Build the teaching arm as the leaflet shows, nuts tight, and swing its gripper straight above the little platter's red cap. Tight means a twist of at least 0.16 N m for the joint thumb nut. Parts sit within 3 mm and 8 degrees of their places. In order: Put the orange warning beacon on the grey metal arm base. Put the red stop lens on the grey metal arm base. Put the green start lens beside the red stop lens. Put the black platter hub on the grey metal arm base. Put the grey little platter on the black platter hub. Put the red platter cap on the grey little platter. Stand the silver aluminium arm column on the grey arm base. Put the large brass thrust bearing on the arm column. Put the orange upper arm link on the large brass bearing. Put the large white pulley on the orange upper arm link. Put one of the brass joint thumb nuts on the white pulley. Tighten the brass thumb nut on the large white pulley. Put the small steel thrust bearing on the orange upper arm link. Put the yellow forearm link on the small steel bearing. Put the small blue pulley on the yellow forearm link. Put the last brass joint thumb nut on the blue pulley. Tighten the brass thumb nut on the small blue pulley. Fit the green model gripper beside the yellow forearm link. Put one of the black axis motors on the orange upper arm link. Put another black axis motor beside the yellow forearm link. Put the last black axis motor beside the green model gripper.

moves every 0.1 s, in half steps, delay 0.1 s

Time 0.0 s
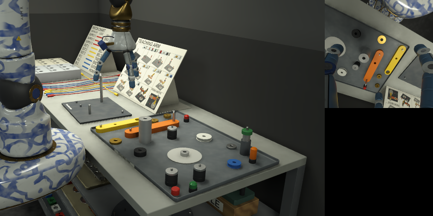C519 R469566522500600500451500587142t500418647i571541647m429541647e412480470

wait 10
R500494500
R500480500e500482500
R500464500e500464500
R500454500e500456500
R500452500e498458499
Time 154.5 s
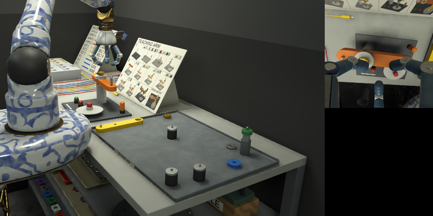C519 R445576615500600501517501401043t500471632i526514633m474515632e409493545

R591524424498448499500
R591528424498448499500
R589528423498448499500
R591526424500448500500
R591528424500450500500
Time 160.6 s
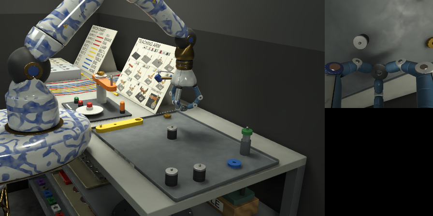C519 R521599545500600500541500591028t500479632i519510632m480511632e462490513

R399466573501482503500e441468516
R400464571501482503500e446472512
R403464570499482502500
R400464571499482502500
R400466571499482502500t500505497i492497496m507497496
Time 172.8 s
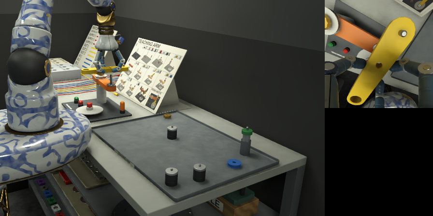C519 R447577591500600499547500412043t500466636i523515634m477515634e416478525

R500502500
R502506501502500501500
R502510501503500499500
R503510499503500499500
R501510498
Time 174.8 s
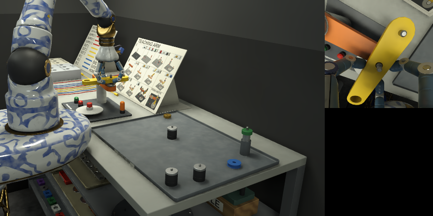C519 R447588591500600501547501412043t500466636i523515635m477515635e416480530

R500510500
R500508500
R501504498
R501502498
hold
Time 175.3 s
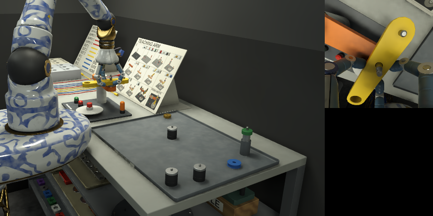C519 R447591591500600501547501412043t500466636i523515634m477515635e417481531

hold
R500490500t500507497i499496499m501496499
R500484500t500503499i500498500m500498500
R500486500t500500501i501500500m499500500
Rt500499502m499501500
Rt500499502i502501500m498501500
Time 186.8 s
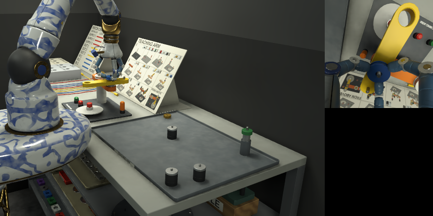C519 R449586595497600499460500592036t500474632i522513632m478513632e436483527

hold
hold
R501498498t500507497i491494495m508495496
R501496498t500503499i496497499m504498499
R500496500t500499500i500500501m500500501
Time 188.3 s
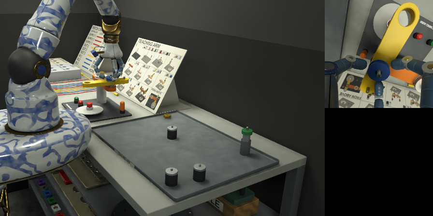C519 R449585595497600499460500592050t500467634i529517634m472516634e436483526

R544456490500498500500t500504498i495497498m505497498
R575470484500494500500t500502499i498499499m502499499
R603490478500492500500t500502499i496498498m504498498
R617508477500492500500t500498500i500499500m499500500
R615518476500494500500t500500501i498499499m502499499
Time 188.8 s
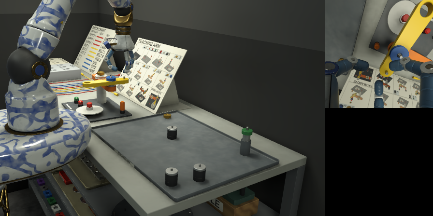C519 R465577592497600499457500590041t500471632i525514632m475514632e441482522

R614524475501494498500t500500501i501501501m499501501
R614532475502492496500
R608544477502492496500
R597558480499494497500i501500500
R575580484499494497500
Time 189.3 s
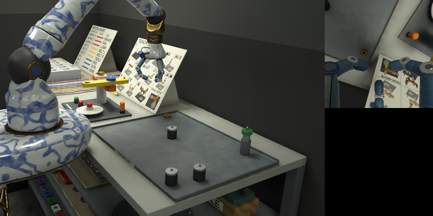C519 R496585585498600500451499587042t500471633i525515633m475515633e456491523

R554598488501492498500
R529596493502494496500
R510580499502496496500
R499556502
R496538503
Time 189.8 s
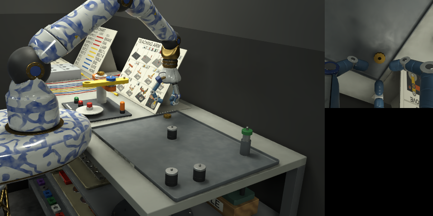C519 R509608582499600499446500584042t500471633i525514632m475515633e467504527

R497518501
hold
hold
R498512499
R498524499e499510511
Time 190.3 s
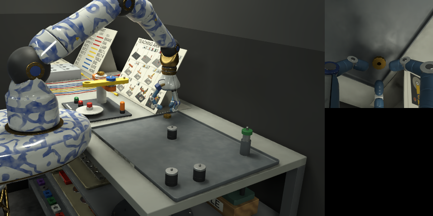C519 R508613583499600500446500584042t500471633i525514632m475515633e468506528

R500532500
R500532500
R500524500
R500516500t500504500i498499500m502498500
R500510500t500509500i493496500m507495500
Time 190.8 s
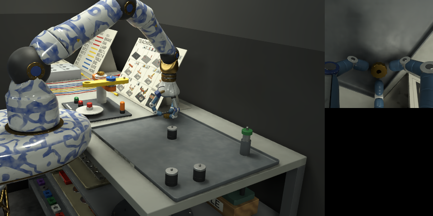C519 R508620583499600500446500584042t500471633i525514632m475515633e468510530

R500506500t500512500i490494500m510494500
Rt500501500i497499500m502499500
Rt500500498i497499497m503498497
R500502500t500504496i493496494m508495493
Rt500508494i488493491m513493490
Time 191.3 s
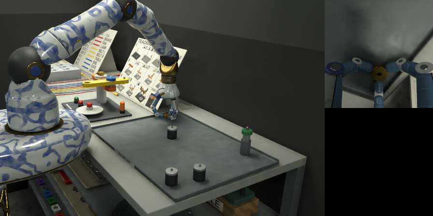C519 R508622583499600500446500584029t500478633i520511633m480511633e469511531

R500496500i489494493m512494492
R500484500t500507496m511494494
R500466500500496500500
R498444499500488500500
R499424497500478500500
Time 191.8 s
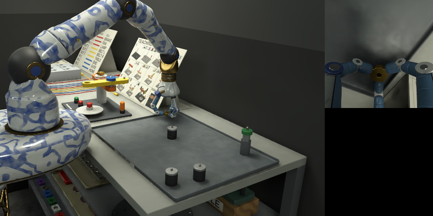C519 R508620583499600500445500584026t500479631i518510630m482510630e468509530

R501400498500464500500
R500384500500454500500
R493376501499448502500
R485376503499448502500
R469378506499448502500
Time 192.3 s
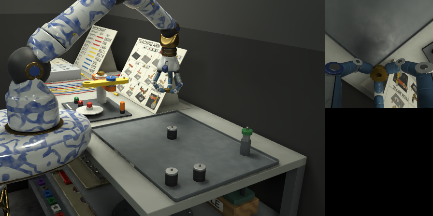C519 R508592583500600500420500559025t500479631i518510630m482510631e464497522

R453386511499448502500
R436392513499448502500
R426398514500448500500
R418404517499448502500
R413410518499448502500
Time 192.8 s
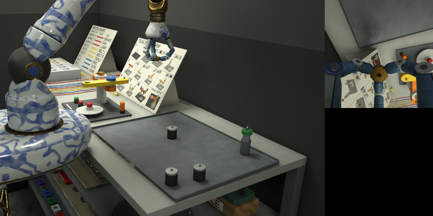C519 R494561585500600501401500515025t500479631i518510630m482510631e454485515

R412412520499448502500
R410414519499448502500
R410414519499448502500
R407416520499448502500
R402434522499448502500
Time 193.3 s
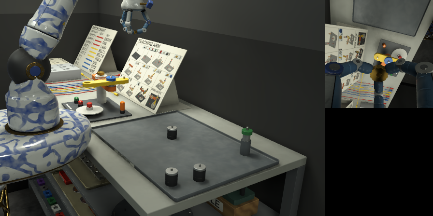C519 R473539590500600500404500471025t500479631i518510630m482510631e443479514

R400462521499448502500
R428526515499448502500
R463588509500450500500
R489618503500450500500
R498624499501448503500
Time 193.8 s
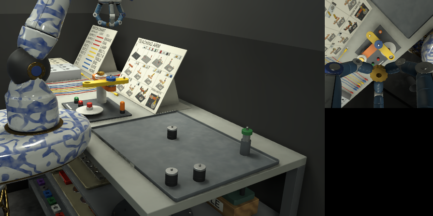C519 R450537595500600499433500426025t500479631i518510630m482510631e439477515

R500626500501448503500
R503626499502450501500
R503608499503456499500
R501588498503466499500
R501562498500480500500
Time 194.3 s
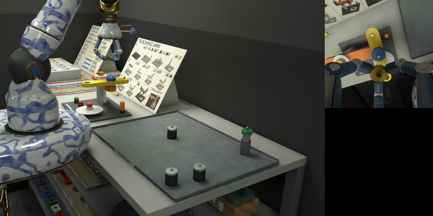C519 R449569595500600499473499404025t500479631i518510630m482510631e447482518

R500538500
R500518500
hold
R501500498
hold
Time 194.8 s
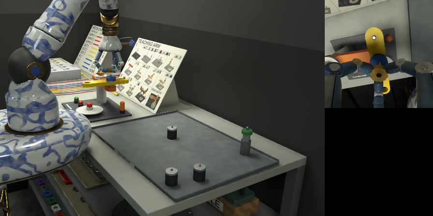C519 R449579595500600499482499402025t500479631i518510630m482510631e449485520

R500500500502500501500
R500504500504500502500
R503508499504500505500
R503510499e518508496
R500510500
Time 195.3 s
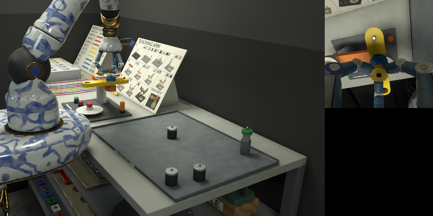C519 R450580595498600501482501402025t500479631i518510630m482510631e450485519

R500512500
R498510499
R498510499
hold
hold
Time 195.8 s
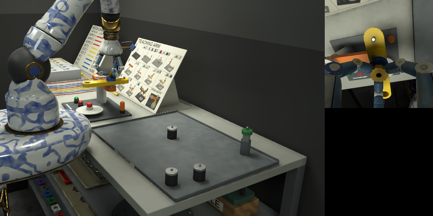C519 R449583595497600502482501402025t500479631i518510630m482510631e452487520

hold
R500500500499548502500
R500500500496596503500
R500500500496612503500
R500500500497614501500
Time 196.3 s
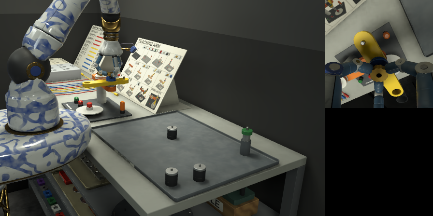C519 R449583595497600501450500414025t500479630i518510630m482510631e450486521

R501500498497614501500
R500500500496614503500
R500500500496614503500
R500500500496614503500
R500500500497612501500i489496494
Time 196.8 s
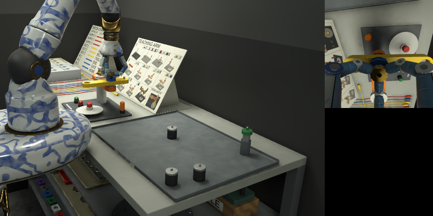C519 R449583595497600501400497504025t500480630i519510630m482510631e442483523

R500500500497614501500
R500500500496614503500
R500500500496616503500
R500500500496616503500
R500500500497614501500
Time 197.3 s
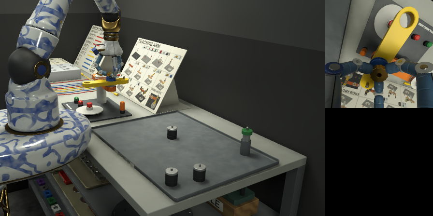C519 R449583595497600501465498594025t500479631i518510631m482510631e435481525

R500500500497612501500
R500500500496614503500
R500500500496616503500
R500500500497616501500
R500500500497614501500
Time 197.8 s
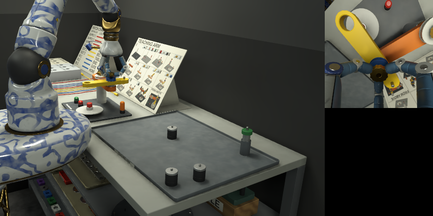C519 R449583595497600501557501582025t500479631i518510630m482510631e429481527

R500500500499614502500
R500500500499614502500
R500500500496614503500
R500500500496612503500
R500500500497614501500
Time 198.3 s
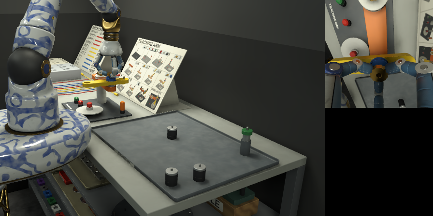C519 R449583595497600501598504478025t500479631i518510630m482510631e424481529

R500500500497614501500
R500500500497614501500
R500500500497614501500
R500500500496616503500
R500500500496610503500
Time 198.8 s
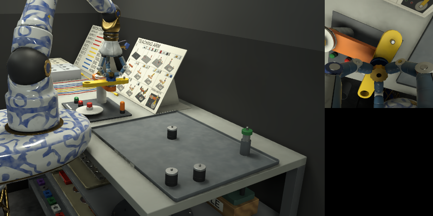C519 R449583595497600502537503407025t500479631i518510630m482510631e418482531

R500500500497602501500t500505497i491497496m508495495
R498500499497566501500t500502499i497499499m503498499
R498500499499528502500t500499500i501500500m499500500
R500500500500508500500t500499500m499501500
Rt500498500i501501500m499501500
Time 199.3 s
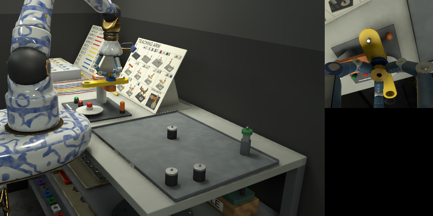C519 R449583595497600502466500406028t500478631i520511631m481511632e413483533

Rt500498500i501501500m498501500
Rt500495501i504503500m496502500
Rt500495501i504503501m496502500
Ri503502501m497502501
R501500498500492500500t500498501m498501501
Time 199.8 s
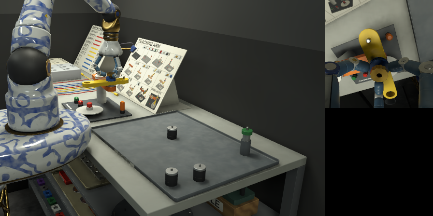C519 R449583595497600501466500406038t500473632i524514632m477513632e413483533

R501500498501452498500
R500500500503410499500
R500498500503390499500
R500498500503386499500
R500500500504386497500
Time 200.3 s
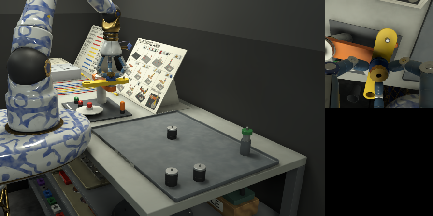C519 R449583595497600501532502405040t500471633i524514632m476514633e417482532

R500500500504388497500
R500498500503384499500
R500498500503386499500
R503500499503386499500
R501500498503386499500
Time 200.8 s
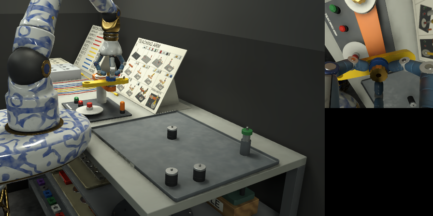C519 R449583595497600501599503483040t500471633i524514632m476514633e423481529

R500500500503386499500
R500500500503386499500
R500500500503388499500
R500500500503386499500
R500500500503386499500
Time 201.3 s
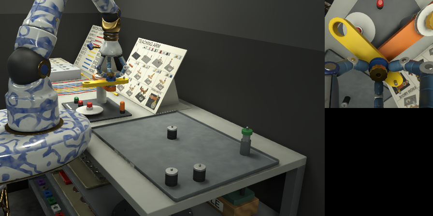C519 R449583595497600501562501578040t500471633i524514632m476514633e429481527

R500500500504386497500
R500500500504388497500e515500494
R500498500503386499500
R500498500503386499500
R501500498503384499500
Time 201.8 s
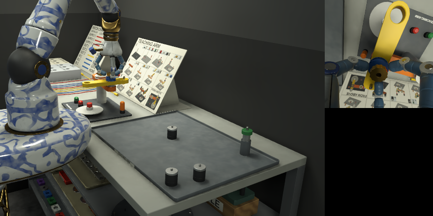C519 R449583595497600501460497592040t500471633i524514632m476514633e435481525

R501500498504386497500
R500500500504386497500
R500500500504386497500
R500500500503386499500
R500500500503386499500
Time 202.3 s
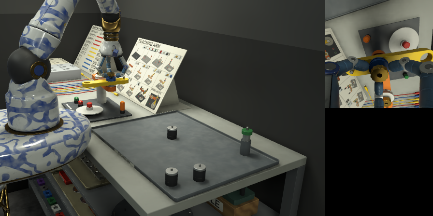C519 R450583595497600502400497509040t500471633i524514632m476514633e442482523

R500500500504386497500
R500500500504386497500
R500500500504388497500
R500500500503390499500
R501500498503398499500t500504500i498499501m502499500
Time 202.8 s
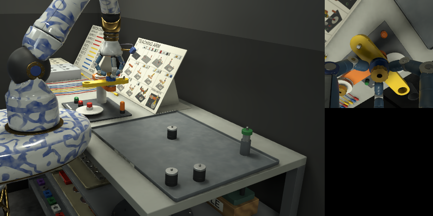C519 R449583595497600502445500417040t500471633i524514632m476514633e450485521

R501498498503436499500t500510500i493496501m507496500
R498500499501472498500t500512500i490494500m510494500
R500500500t500502499i497498498m504498498
R500500500t500503496i494497494m507496494
Rt500507494i489494491m512493490
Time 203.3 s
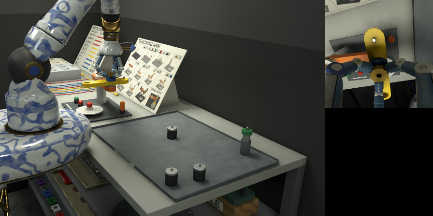C519 R449583595497600501482501402028t500478633i519511633m480512633e454487520

Rt500509494
R500498500500508500500t500506496i492495495m509494494
R500498500499548502500t500504498i494497497m507496496
R500498500497590501500
R500498500496610503500t500505498m507495496
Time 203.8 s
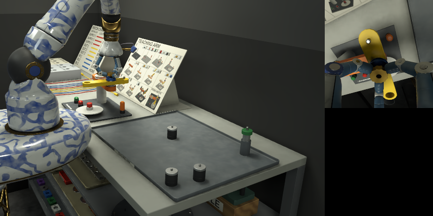C519 R449584595497600501459500409026t500479631i518510631m482511631e453487520

R500498500496614503500t500506497i492496495m509493495
R500498500497614501500t500507496i490495494m510492494
R500498500497614501500i489495493m510492493
R498498499496614503500
R501498498496616503500
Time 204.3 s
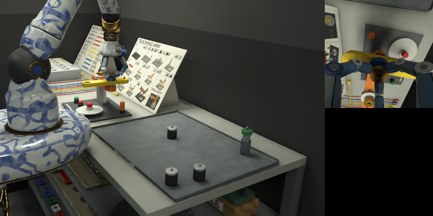C519 R449584595497600502400497492026t500479631i519510631m482511631e445484522

R500498500497614501500
R500498500497614501500i489495494
R500498500496614503500
R501498498496614503500
R501498498496614503500
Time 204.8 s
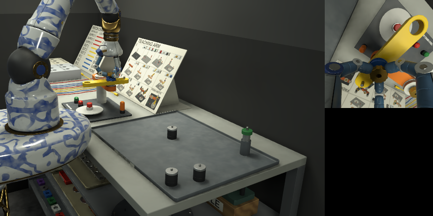C519 R449584595497600501446497584026t500479631i519510631m482511631e437482524

R501498498497614501500
R500498500497616501500
R500498500496616503500
R501496498498614504500
R501498498497612501500
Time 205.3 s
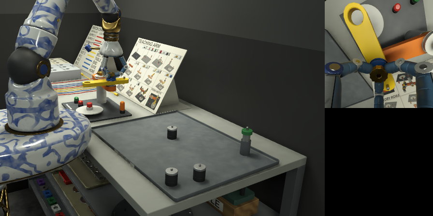C519 R449584595497600501539500592026t500479631i518510631m482511631e431481527

R499498497497614501500
R498498499496616503500i489496493m509491493
R500498500496616503500
R501498498497612501500
R501498498497614501500
